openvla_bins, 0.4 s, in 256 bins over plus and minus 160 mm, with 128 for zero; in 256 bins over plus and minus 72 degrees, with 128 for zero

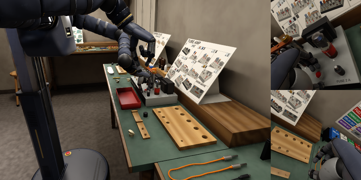R 25 -96 595, 0 92 38, 100 -2 5, 6, tips 15 32 124, 15 62 125, 6 43 74, -10 40 66, -21 39 60. L 57 -3 996, 9 90 43, -83 31 -46, 31, tips 15 -25 124, 24 -71 125, 6 -71 124, -9 -40 65, -21 -39 59. Base. Camera 450, 0 -92 -38

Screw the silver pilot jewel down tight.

128 128 128 128 128 128 17 128 128 128 128 128 128 128 128 128 128 128 128 128 128 128 129 128 128 128 92 113 79 128 128 128 128 129 128 128 129 128 128 128 128 128 128 128 128 128 128
